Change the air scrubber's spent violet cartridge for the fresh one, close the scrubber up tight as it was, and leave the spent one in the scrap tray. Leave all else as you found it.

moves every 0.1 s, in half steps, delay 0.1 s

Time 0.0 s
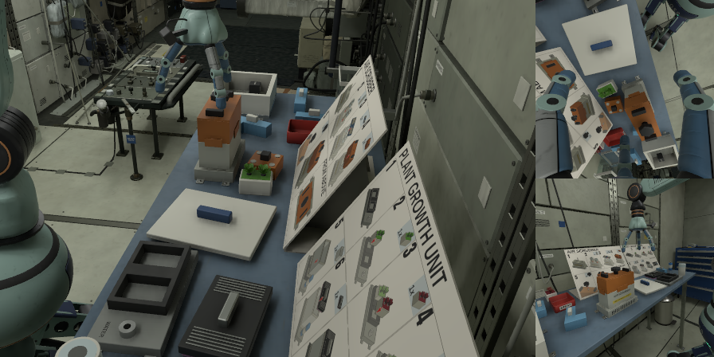C531 R472581468500600500450500586142t500418647i571541647m429541647e387508450

hold
E490501
E464503
E431505
E404507
E394508
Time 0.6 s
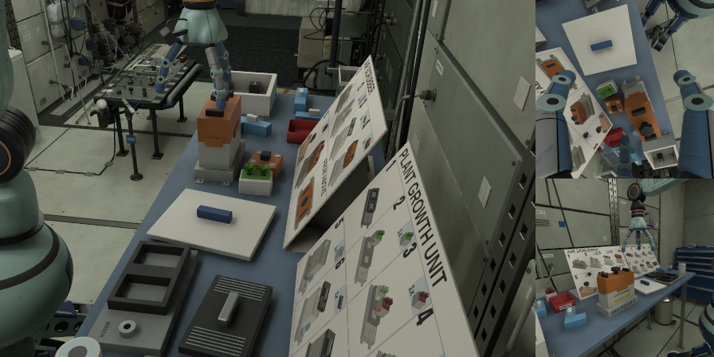C531 R472581468500600500450500586142t500418647i571541647m429541647e387508450

E404507
E433505
hold
hold
hold
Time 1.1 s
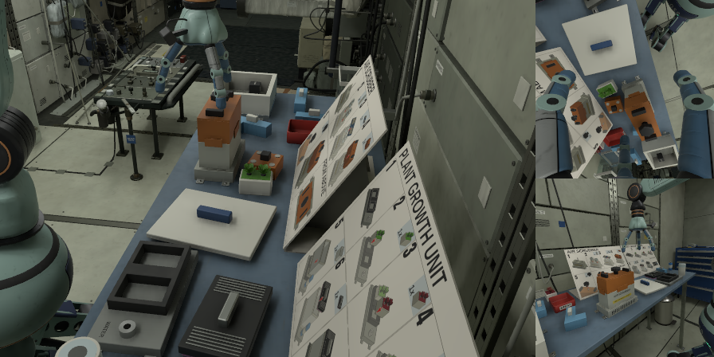C531 R472581468500600500450500586142t500418647i571541647m429541647e387508450

hold
hold
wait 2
B505503500
B517508500
B530515501
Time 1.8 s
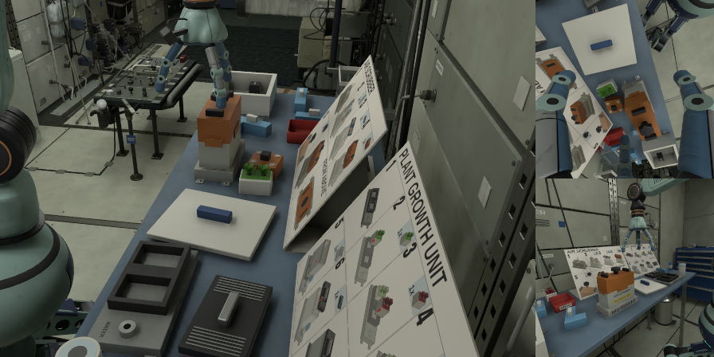C531 R473581470500600500450500586142t500418647i571541647m429541647e389508453

B541521501
B547525501
B548525501
B542521501
B530515500
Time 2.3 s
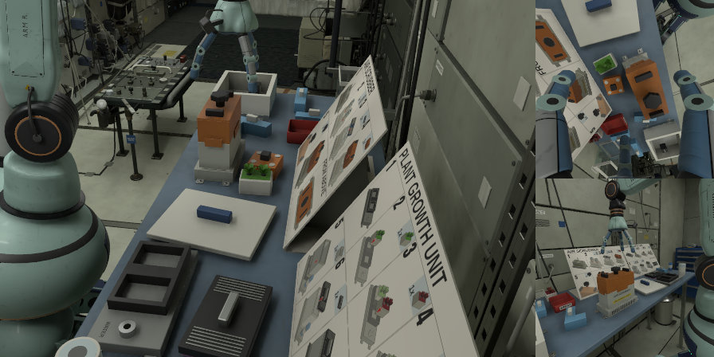C531 R489582495500600500449500586142t500418647i571541647m429541647e403508476

B516508500
hold
hold
hold
hold
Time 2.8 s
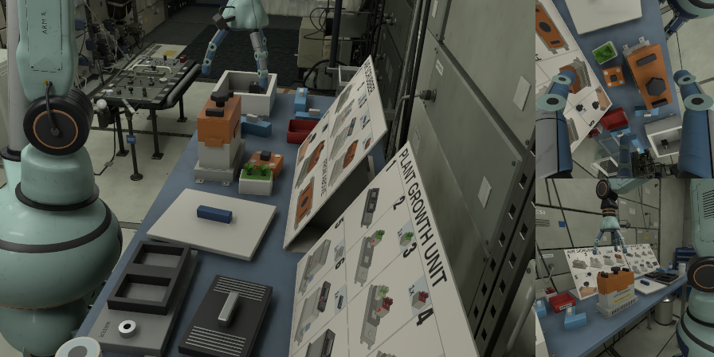C531 R491581498500600500449500586142t500418647i571541647m429541647e406508479

hold
hold
hold
R498500502500524500500t500512500i490494500m510494500
R496502503500550500500
R494502503500574500500t500510499i491495499m509495499
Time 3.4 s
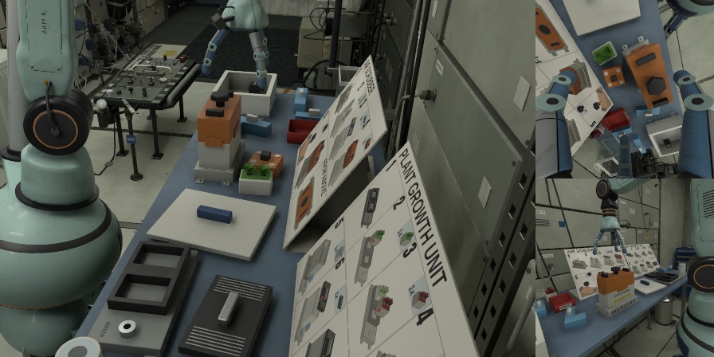C531 R491581498500600500461500592134t500425647i565537647m435537647e405508479

R491502505500592500500t500507499i491495499m509495499
R487504510500600500500t500506500i490495500m510495500
R485504512500602500500t500506500i490494500m510494500
R483504512500602500500t500506500i489494500m511494500
R482506513502602500500t500507500i490494500m510494500
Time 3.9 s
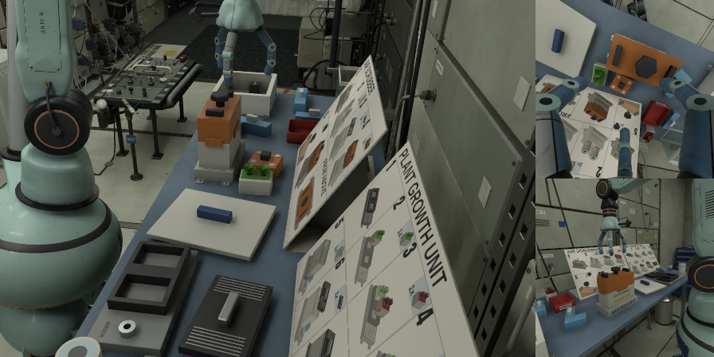C531 R487582501500600499555500584101t500438646i549528647m451528647e403507478

R480506515502602500500t500508500i490494500m510494500
R478506515500602500500t500508500i490494500m510494500
R478508515500602500500t500509500i490494500m510494500
R478510515502600500500t500509500i491495500m509495500
R478512517502602500500t500510500i496497500m504498500
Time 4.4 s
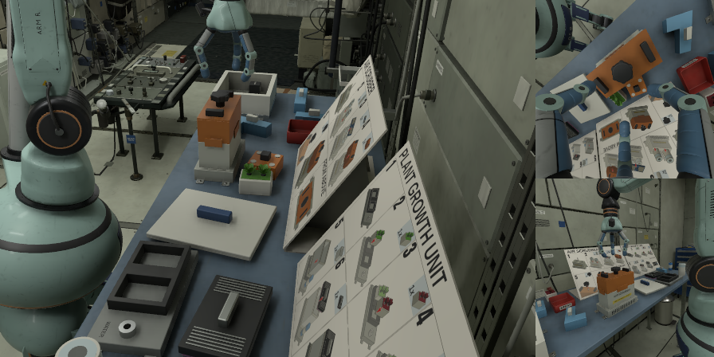C531 R481584504500600499599500512073t500449647i536520647m464520647e399507476

R480516515502602500500t500512500i497498500m503498500
R483522512502600500500t500502500i496498499m504498499
R487526508502602500500t500510498i484491495m516491495
R493526505502602500500t500504499i496498499m504498499
R497526504502602500500t500515497i487493496m513492496
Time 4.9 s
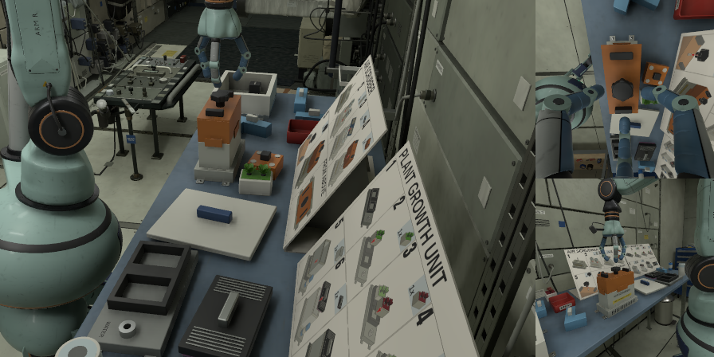C531 R477590508501600500566499425047t500462646i524514644m476514644e398507474

R498526502502602502500t500500501i508505502m492504502
R500524500502600502500i508505502
R500522500500602500500m490506503
R500520500500600500500
R500516500500582500500
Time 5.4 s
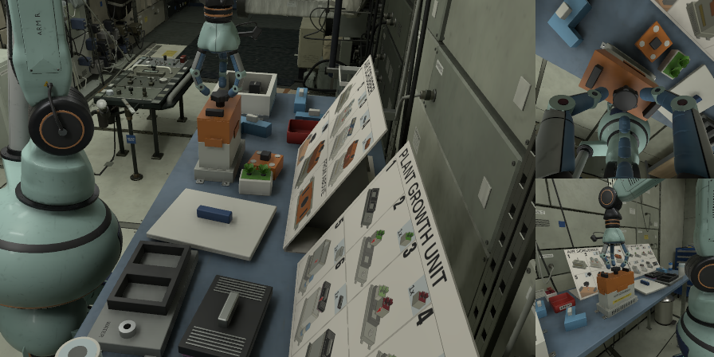C531 R476597508500600500467500406055t500464646i530518646m470518646e400507475

R500512500500560500500
R498510500500534500500
R498506500500514500500
R500502500
hold
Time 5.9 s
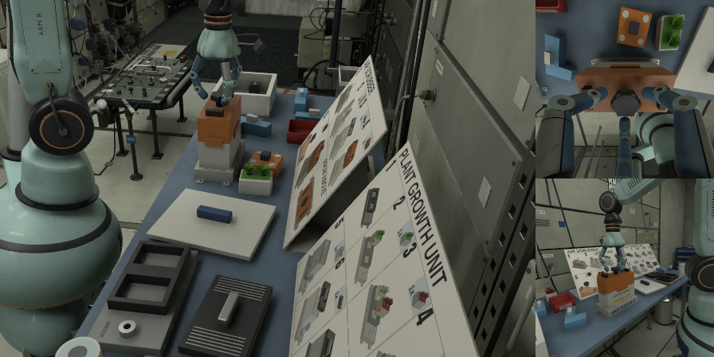C531 R476599508500600500440500420056t500464646i531518646m469518647e400507475

hold
R500502498t500511500i491494500m510494500
hold
Rt500512500i490494500m511494500
R500500498500498500500t500503499i496498499m504497498
R500500498500494500500t500509496i489494495m512493494
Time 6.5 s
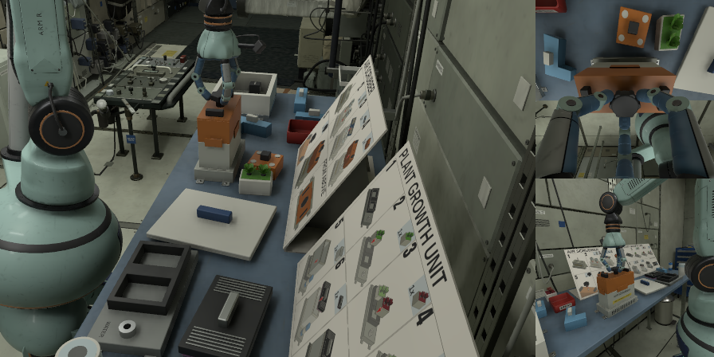C531 R476600508500600500441500419036t500474647i523513647m478513647e400507475

R500500500500488500500t500517492i480488489m521488488
R500500500500466500500t500521490i476486486m526486485
R500500500500440500500
R500498500500416500500
R500498500500398500500i477485487m525487486
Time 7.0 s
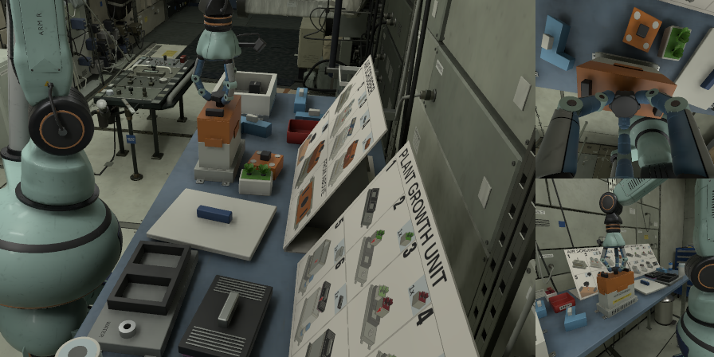C531 R476600508500600500481500402033t500476646i521513645m479511646e400507475

R500498500500392500500
R500498500500390500500
R500498500500390500500
R500498500500390500500
R500498500500390500500
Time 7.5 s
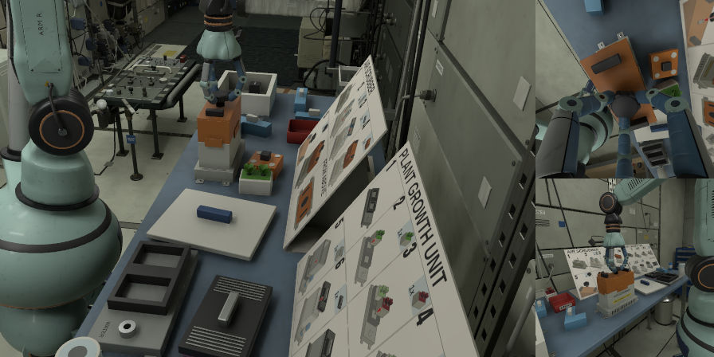C531 R476600508500600500567500426033t500476646i521513645m479512646e400507475

R500498500500390500500
R498498500500390498500
R498498500500390498500
R500498500498390500500
R500498500498390500500
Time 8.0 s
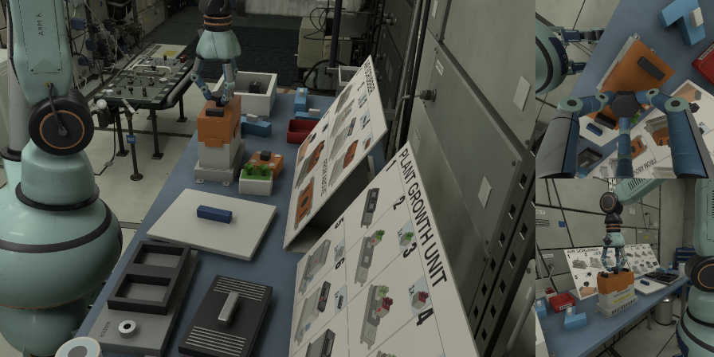C531 R476600508501600500598499521033t500476645i521513646m479512646e400507475

R498498500500390500500
R498498500500390500500
R498498500498390500500i478484486
R498498500498390500500
R498498500500392500500
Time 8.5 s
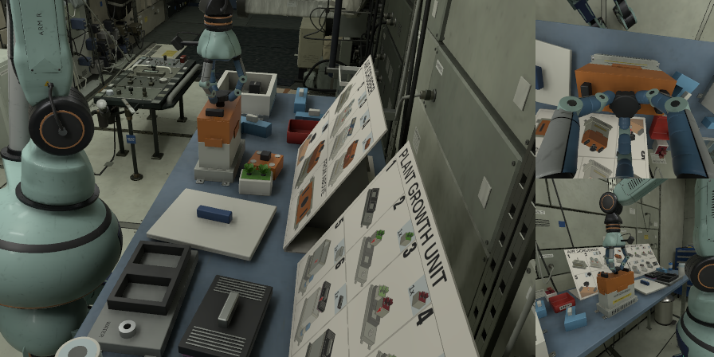C531 R476600508500600500531500595033t500476645i521513645m479512646e400507475

R498498500500390500500
R498498500500390500500
R498498500498390500500
R498498500498390500500
R498498500500390500500
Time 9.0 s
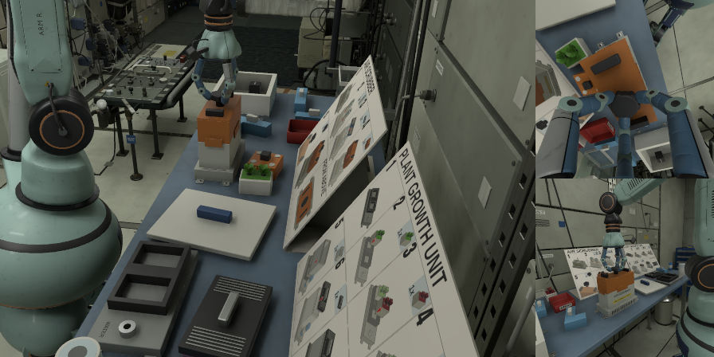C531 R476600508500600500434500575033t500476645i521513645m479512646e400507475

R498498498500390500500
R498498498500392500500
R498498500500408500500
R498498498500428500500
R500498498500458500500
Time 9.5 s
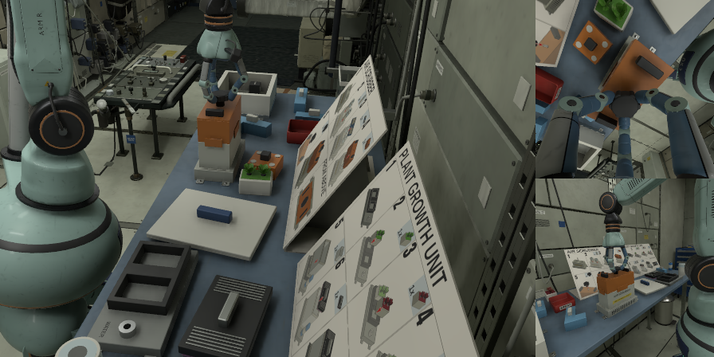C531 R476600508500600500401500484033t500476646i521512645m479512646e400507475

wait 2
Ri478484487m525488486
Rt500515494i483487491m520491490
Rt500505498i494495497m507497497
Rt500499500i501501500m499500500
R500500500500506500500t500497500i503502500m497501500
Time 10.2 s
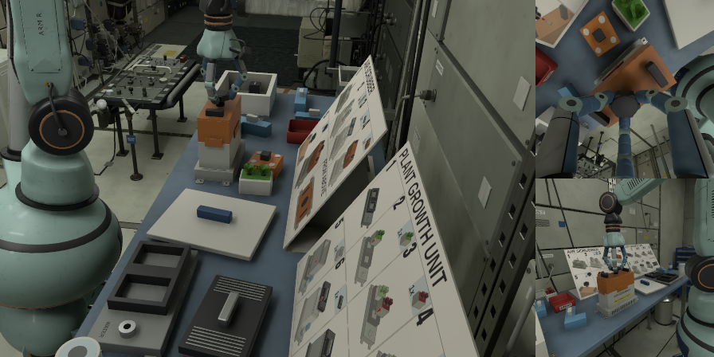C531 R476599508500600500402500479036t500474646i523513646m477513646e400507475

R500500500500514500500t500496500i504502500m496502500
R500500500500540500500t500493500i506504500m493504500
R500500500500568500500
R498500500500590500500i503502501m497503501
R500500500500604500500
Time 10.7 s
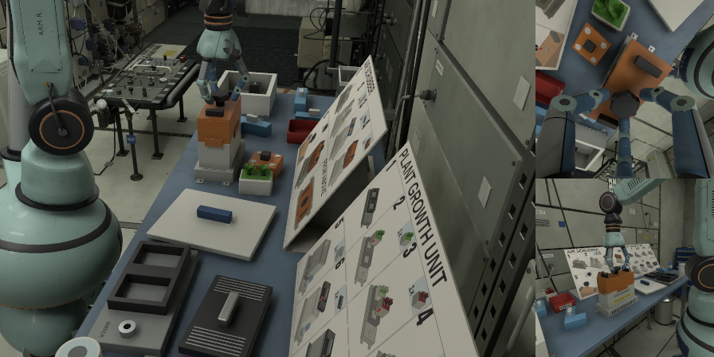C531 R476599508500600500404500527051t500467646i528517646m471516646e400507475

R500500500500608500500
R500500500500608500500t500500501
R500500500500608500500i501500500
R500500500500610500500
R500500500500610500500
